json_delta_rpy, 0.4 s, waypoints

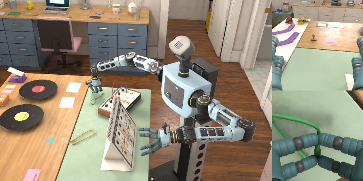R 350 -681 23, -1 -1 -100, 13 -99 1, 0, tips 19 -5 109, 19 7 109, -19 8 108, -19 -8 109. L 544 328 391, 88 -45 -15, -46 -89 0, 112, tips 19 66 131, 19 -66 131, -19 -66 131, -19 66 131. Base. Camera 1134 1234 1374, -43 -72 -54, -86 50 2

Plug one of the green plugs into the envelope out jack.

{"right": {"position": {"x": -37.6, "y": 18.5, "z": 3.5}, "rotation": {"roll": 0.6, "pitch": -0.1, "yaw": -17.3}, "thumb": {"thumb_x": 0.0, "thumb_y": 10.0, "thumb_z": -8.0}, "index": {"index_x": 0.0, "index_y": -15.0, "index_z": -13.0}, "middle": {"middle_x": 0.0, "middle_y": -13.0, "middle_z": -11.0}, "ring": {"ring_x": 0.0, "ring_y": 14.0, "ring_z": -12.0}}, "left": {"position": {"x": 0.1, "y": 0.1, "z": -0.2}, "rotation": {"roll": -0.1, "pitch": 0.0, "yaw": 0.0}}}
